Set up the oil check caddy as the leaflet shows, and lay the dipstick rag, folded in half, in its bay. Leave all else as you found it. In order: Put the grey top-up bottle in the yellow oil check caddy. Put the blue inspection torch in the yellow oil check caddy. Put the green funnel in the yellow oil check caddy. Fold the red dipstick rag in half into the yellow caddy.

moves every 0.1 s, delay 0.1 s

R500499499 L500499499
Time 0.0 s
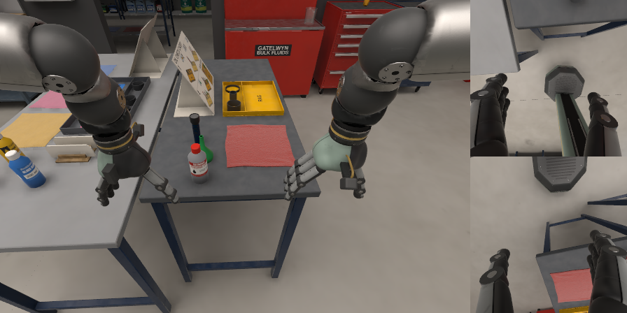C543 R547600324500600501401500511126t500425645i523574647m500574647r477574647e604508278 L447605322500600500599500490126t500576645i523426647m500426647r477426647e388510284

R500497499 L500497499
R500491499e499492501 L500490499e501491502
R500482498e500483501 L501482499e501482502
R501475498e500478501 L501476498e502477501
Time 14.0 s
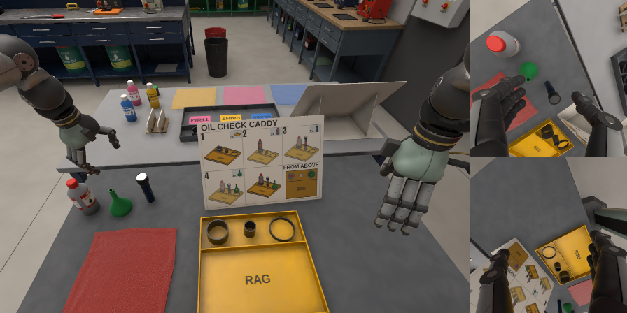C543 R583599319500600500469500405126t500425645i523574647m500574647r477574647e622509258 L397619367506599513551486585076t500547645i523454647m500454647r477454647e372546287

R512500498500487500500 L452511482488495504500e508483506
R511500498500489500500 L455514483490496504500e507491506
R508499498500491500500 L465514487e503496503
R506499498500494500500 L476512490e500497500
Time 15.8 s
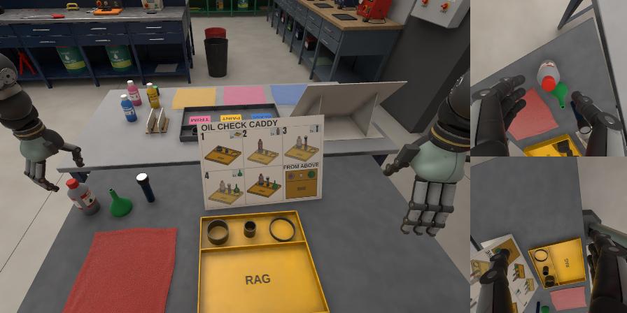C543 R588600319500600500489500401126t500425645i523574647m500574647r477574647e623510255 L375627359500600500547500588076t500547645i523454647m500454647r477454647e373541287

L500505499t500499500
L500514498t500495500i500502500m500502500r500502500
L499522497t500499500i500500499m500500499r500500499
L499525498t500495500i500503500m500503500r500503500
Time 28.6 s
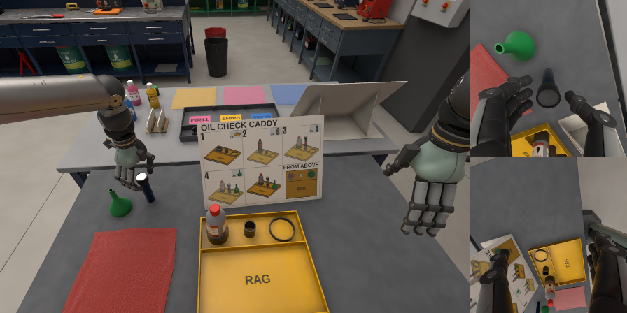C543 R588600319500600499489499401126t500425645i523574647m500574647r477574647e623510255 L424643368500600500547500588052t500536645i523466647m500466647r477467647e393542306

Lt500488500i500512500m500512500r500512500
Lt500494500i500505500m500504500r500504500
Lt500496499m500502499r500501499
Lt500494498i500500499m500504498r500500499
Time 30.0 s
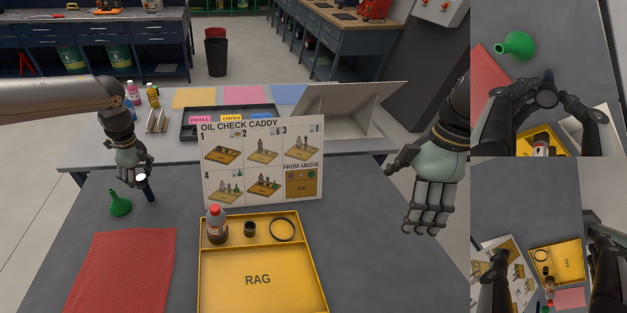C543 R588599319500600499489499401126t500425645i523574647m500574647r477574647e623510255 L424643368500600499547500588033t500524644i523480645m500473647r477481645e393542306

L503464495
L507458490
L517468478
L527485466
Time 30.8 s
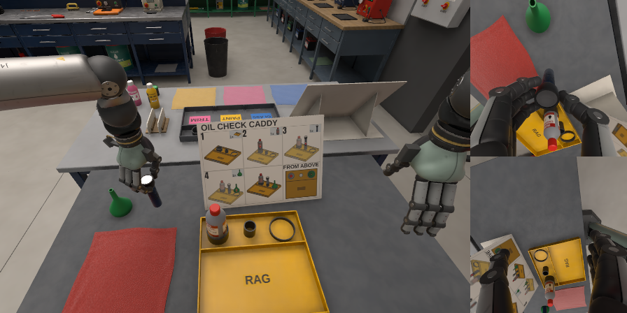C543 R588600319500600499489499401126t500425645i523574647m500574647r477574647e623510255 L440627349500600500547500588033t500524644i523480645m500473647r477481645e388535300

L534499458e508488502
L533498457e511492505
L533499457e512495507
L533499459
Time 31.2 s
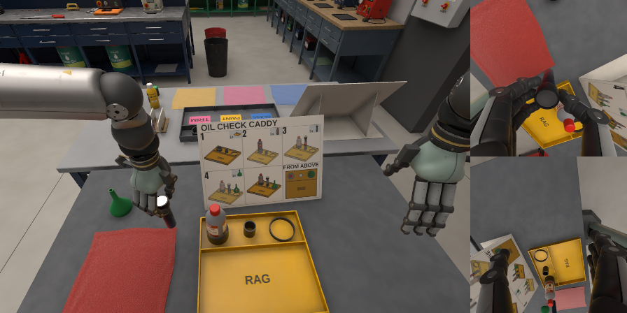C543 R588600319500600499489499401126t500425645i523574647m500574647r477574647e623510255 L454626331499600501547500588033t500524644i523480645m500473647r477481645e390530301

L534499459
L536499462
L541499467
L545499475e544493520
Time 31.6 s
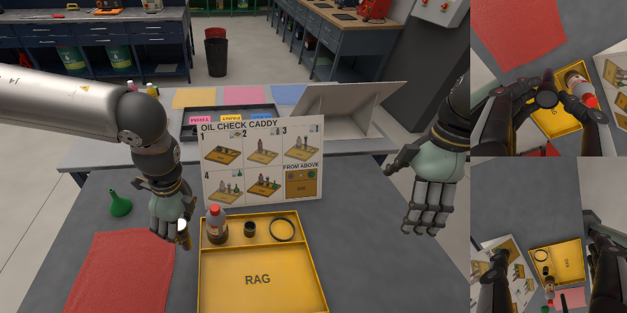C543 R588600319500600499489499401126t500425645i523574647m500574647r477574647e623510255 L469626315500600501547500588033t500524644i523480645m500473647r477481645e399528306

L549499485e550494519
L551499495e551498517
L550499506e549500513
L546499516e545501509
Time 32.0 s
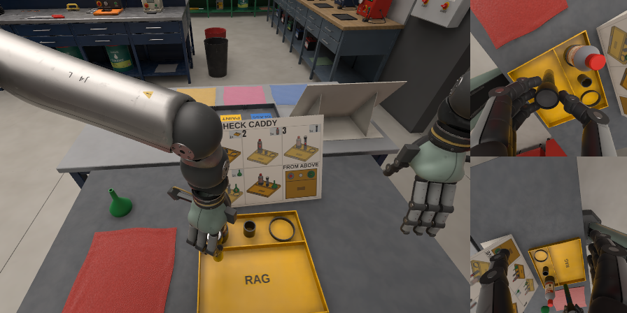C543 R588600319500600499489499401126t500425645i523574647m500574647r477574647e623510255 L490627310499600500547500588033t500524644i523480645m500473647r477481645e420526314

L539499528e537503507
L530499538500500499500e529503504
L521499543
L515499543t500494499m500511497
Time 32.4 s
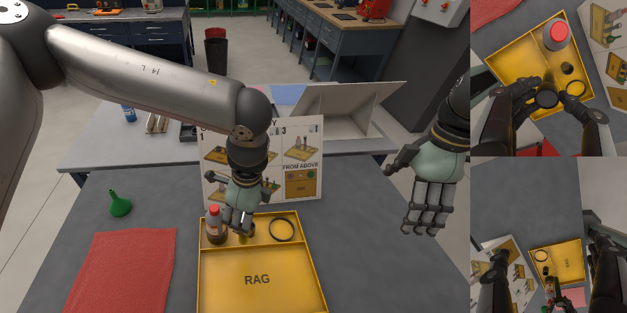C543 R588600319500600500489499401126t500425645i523574647m500574647r477574647e623510255 L507627326499600499547501588033t500524644i523480645m500473647r477481645e439527317

L509504532
L505509518
L501507507
hold
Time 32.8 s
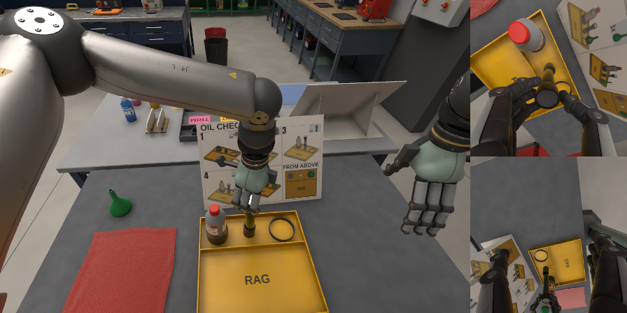C543 R588600319500600500489499401126t500425645i523574647m500574647r477574647e623510255 L511629335500600499547501588033t500524645i523480645m500473647r477481645e443529317

hold
hold
hold
hold
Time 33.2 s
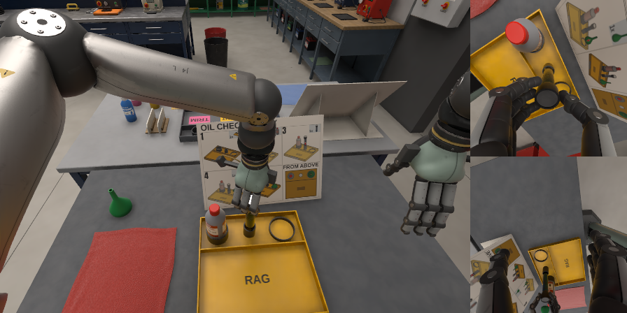C543 R588600319500600500489500401126t500425645i523574647m500574647r477574647e623510255 L511629336500600500547500588033t500524645i523480645m500473647r477481645e443529318

hold
L498500498
hold
L498499499
hold
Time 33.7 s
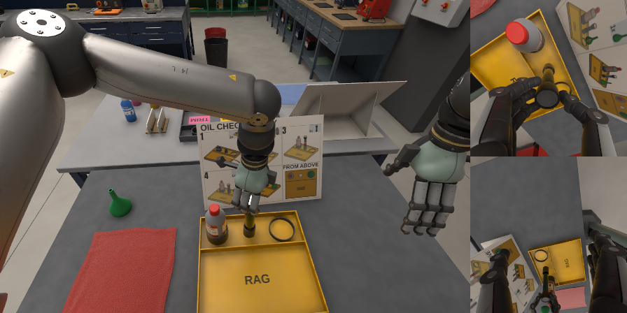C543 R588600319500600500489499401126t500425645i523574647m500574647r477574647e623510255 L510630336500600500547500588033t500524645i523480645m500473647r477481645e443529318

hold
hold
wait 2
L499500499
L499501499
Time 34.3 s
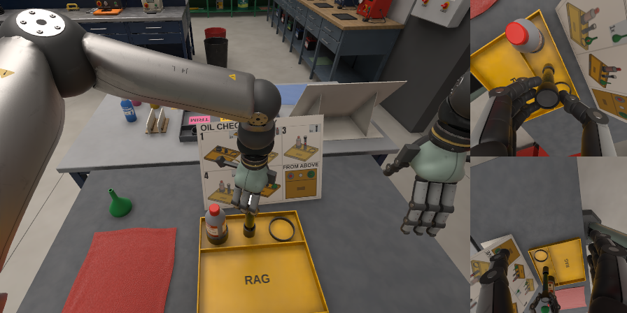C543 R588600319500600500489499401126t500425645i523574647m500574647r477574647e623510255 L510630336500600500547500588033t500524645i523480645m500473647r477481645e443529318

L498503499
L498505499
L499511499
L499517499
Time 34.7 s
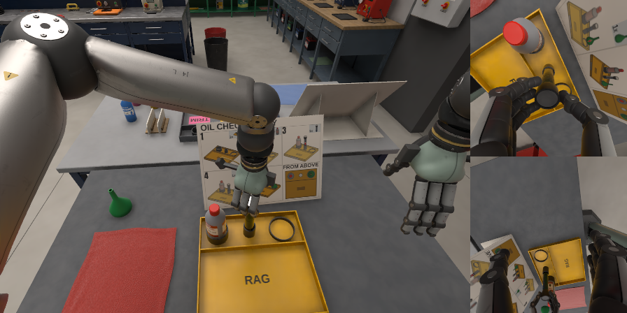C543 R588600319500600500489500401126t500425645i523574647m500574647r477574647e623510255 L510632336500600500547500588033t500524645i523480645m500473647r477481645e443530318

L499521499
L499520499
L499514499
L498507499
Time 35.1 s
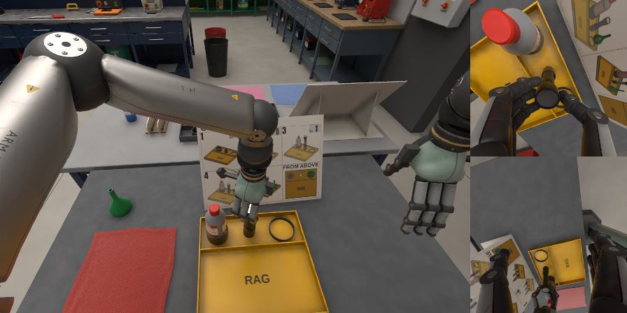C543 R588600319500600500489499401126t500425645i523574647m500574647r477574647e623510255 L510641336500600500547500588033t500524645i523480645m500473647r477481645e444536320

hold
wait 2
L499500499t500497499m500506499
Lt500500501m500501500
L499500499t500501500i500499500m500499500r500499500
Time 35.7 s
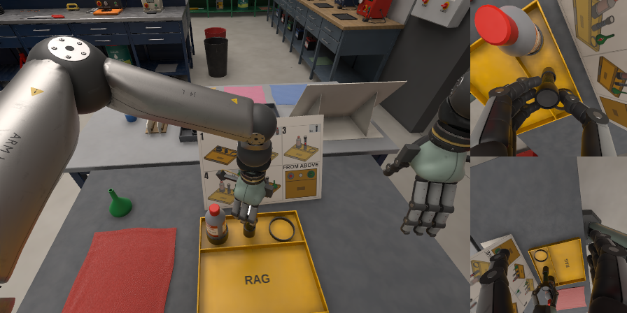C543 R588600319500600500489500401126t500425645i523574647m500574647r477574647e623510255 L510642336500600500547500588034t500525645i523480645m500473647r477481645e444537320

L499500499t500501500
Li500498500m500499500r500498500
L499498499t500501500i500498500m500499500r500498500
L499487499t500506499i500494500m500495499r500494500
L498474499t500500499i500500501m500501500r500498501
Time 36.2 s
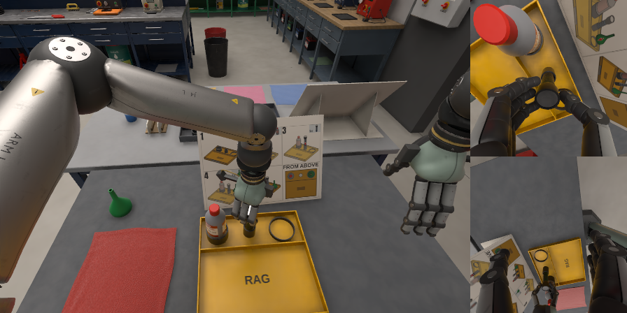C543 R588600319500600499489499401126t500425645i523574647m500574647r477574647e623510255 L510640336500600500547500588039t500527645i523477645m500471647r477479645e444536320

L493464500t500499500i500500501m500502500
L485460501t500497500m500505500r500500501e486475492
L469473505i500500501m500505499e474482493
L454490509i500499500r500499500e463492494
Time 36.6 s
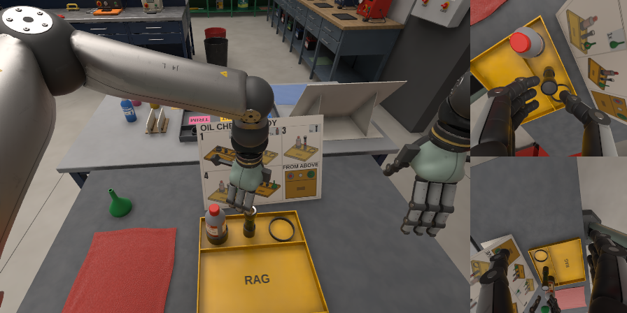C543 R588600319500600500489500401126t500425645i523574647m500574647r477574647e623510255 L506627337500600501547500588036t500526645i523477646m500473647r477477646e440529318

L446499511i500499500m500502500
L445500511
L446499510
L448499509
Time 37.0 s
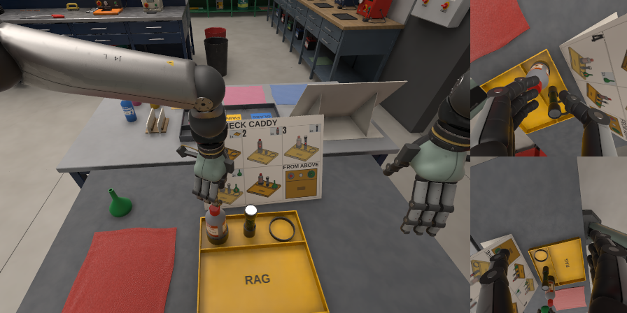C543 R588599319500600499489499401126t500425645i523574647m500574647r477574647e623510255 L484626342500600500547500588033t500526645i523476646m500475647r477476646e422526314

L448500510e465499487
L447500510
L447499510
L447500510
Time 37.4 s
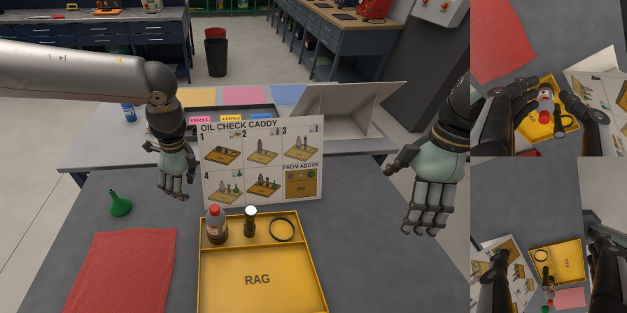C543 R588600319500600500489500401126t500425645i523574647m500574647r477574647e623510255 L461626346500600500547500588033t500526645i523476646m500476647r477476646e405527309

L447499511
L447499511
L448499510501500501500e479502485
L449500510e482501486
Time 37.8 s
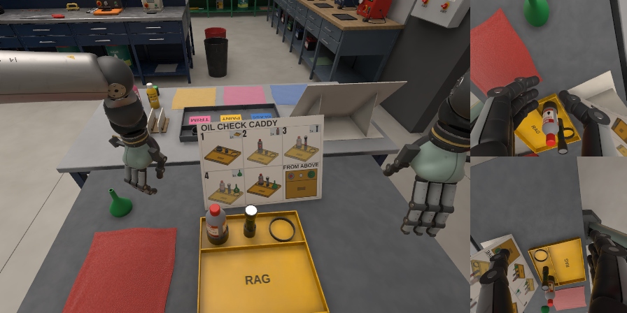C543 R588600319500600500489499401126t500425645i523574647m500574647r477574647e623510255 L439626352500600499547500588033t500526645i523476646m500476647r477476646e392529301

L449500510e484503487
L448499510e486505489
L448499510e488505491
L450501510
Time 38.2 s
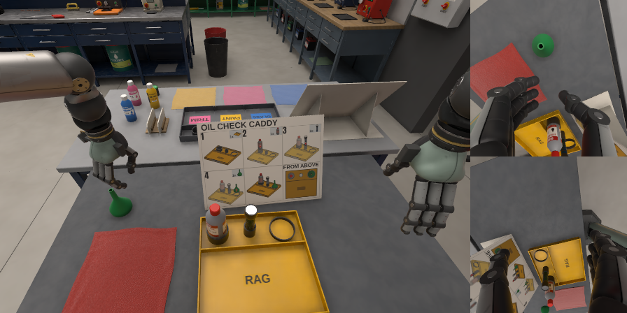C543 R588599319500600500489500401126t500425645i523574647m500574647r477574647e623510255 L416626357500600500547500588033t500526645i523476646m500476647r477476646e384530295

L457513508e491517498
L468525505
L482528502
L495522500e499517505
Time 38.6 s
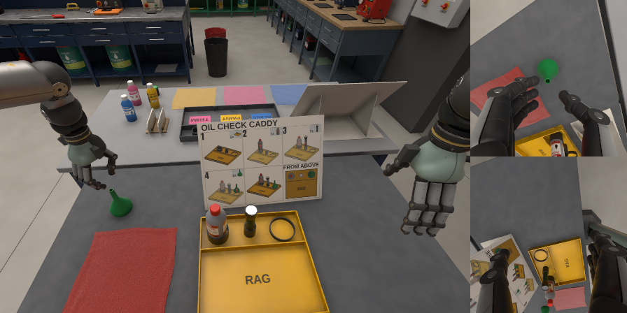C543 R588600319500600500489500401126t500425645i523574647m500574647r477574647e624510255 L400633360500600500547500588033t500526645i523476646m500476647r477476646e379536293

L501512499e499515504
Le500506502
hold
L500499498
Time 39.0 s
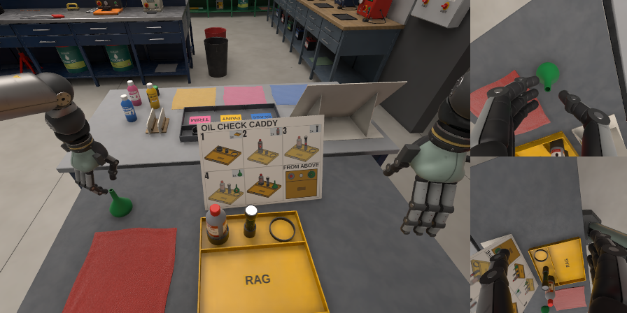C543 R588600319500600500489500401126t500425645i523574647m500574647r477574647e623510255 L400638360500600500547500588033t500526645i523476646m500476647r477476646e378541293

hold
hold
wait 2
L502498499
hold
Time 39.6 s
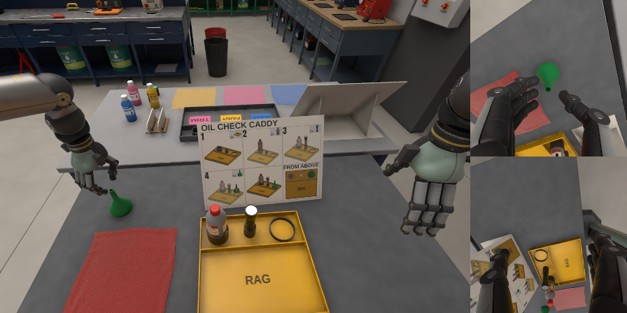C543 R588600319500600499489499401126t500425645i523574647m500574647r477574647e623510255 L400638360500600500547500588033t500526645i523476646m500476647r477476646e378541293

hold
hold
L503508497t500499500m500501500
L504518496t500496499i500502500m500503499r500502500
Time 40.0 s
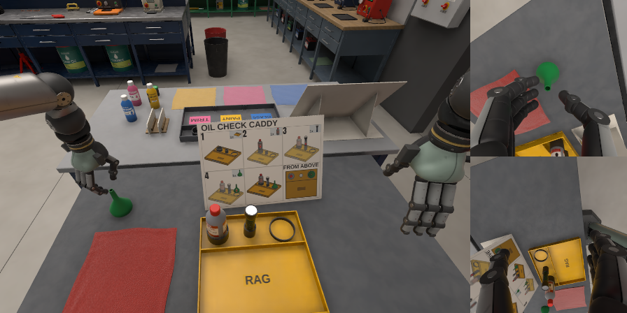C543 R588600319500600500489499401126t500425645i523574647m500574647r477574647e623510255 L400638360500600500547500588033t500526645i523476646m500476647r477476646e378541293

L503523496t500499500i500500501m500501500r500500501e501516505
L501524498t500496499i500502500m500502500r500502500e501517505
L500523498t500500501i500501500m500500501r500501500
L500518499i500502500m500501500r500502500
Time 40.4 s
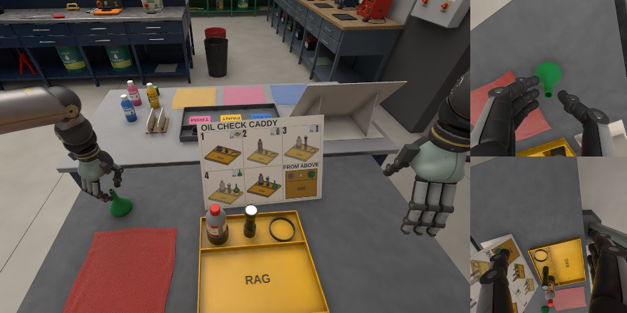C543 R588600319500600500489500401126t500425645i523574647m500574647r477574647e623510255 L401648359500600500547500588029t500524644i523477647m500477646r477477647e378546295

L500510499t500497501i500505500m500504500r500505500
L501503499t500495500i500505500m500506500r500505500
L501500499t500494500i500505500r500505500
Lt500494500i500505500m500505500r500505500
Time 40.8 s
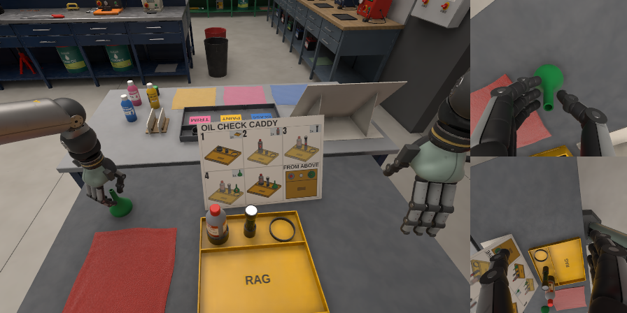C543 R588600319500600500489500401126t500425645i523574647m500574647r477574647e623510255 L401653359500600500547500588024t500522645i523481647m500480647r477481647e379549295

Lt500495500i500505500m500506500r500505500
Lt500497499i500502499m500502499r500502499
Lt500494498i500503499m500504499r500503499
hold
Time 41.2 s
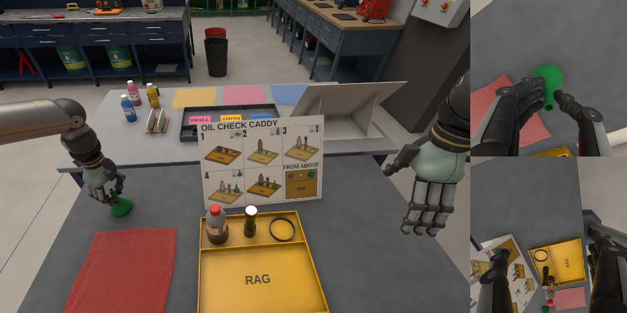C543 R588600319500600500489500401126t500425645i523574647m500574647r477574647e623510255 L401653359500600500547500588014t500517645i523486647m500485647r477486647e379549296

Lm500504499
Lm500505499
Li500501500r500501500
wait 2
L500487499
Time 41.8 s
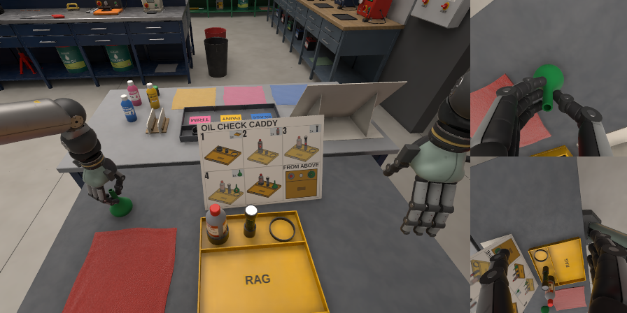C543 R588600319500600500489500401126t500425645i523574647m500574647r477574647e623510255 L401653359500600500547500588013t500515645i523488646m500484647r477488646e379549296

L502474498
L509464494
L518464487
L531475479i500501500m500506498r500501500
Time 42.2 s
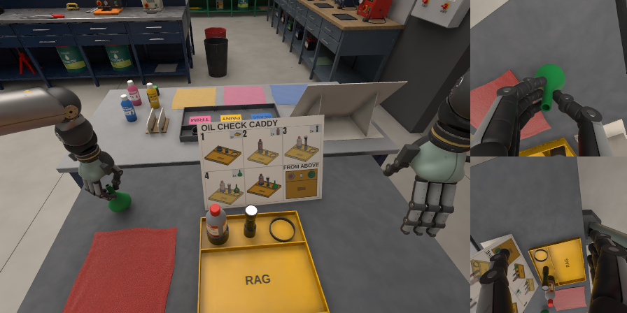C543 R588600319500600499489499401126t500425645i523574647m500574647r477574647e623510255 L403644358500600500547500588013t500515644i523488646m500484647r477488646e377545293

L542491473
L547499470e504497504
L547499469e507497507
L547499469e509496509
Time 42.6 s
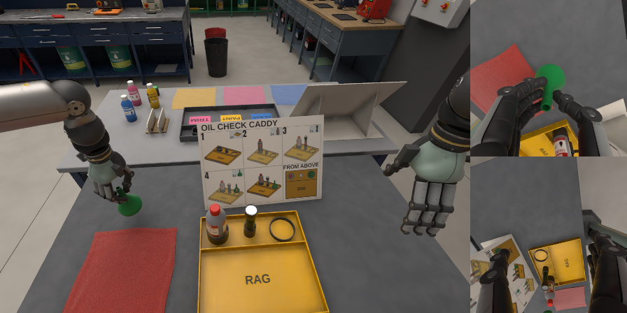C543 R588600319500600499489499401126t500425645i523574647m500574647r477574647e623510255 L421638347499600500547500588013t500515644i523489646m500484647r477489646e377542293

L546499469e512497512
L547499470e515497515
L546499470e520497518
L547499469e523496520
